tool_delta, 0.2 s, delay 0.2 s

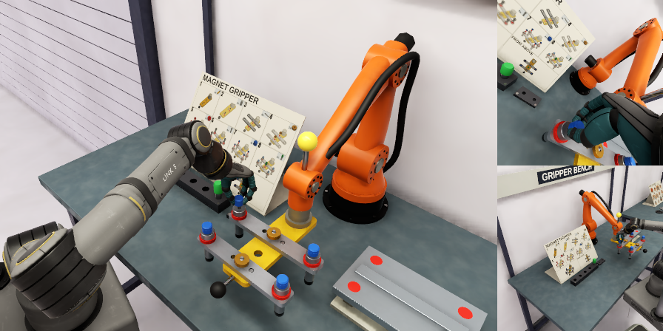R -17 582 658, 1 100 -6, 85 2 53, 8, tips 14 29 104, 18 50 104, 3 50 105. Base. Camera 782, 1 60 80, 100 -1 0

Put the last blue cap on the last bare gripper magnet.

R500501503496499500493t500505499i500498499m500496499 B500500500
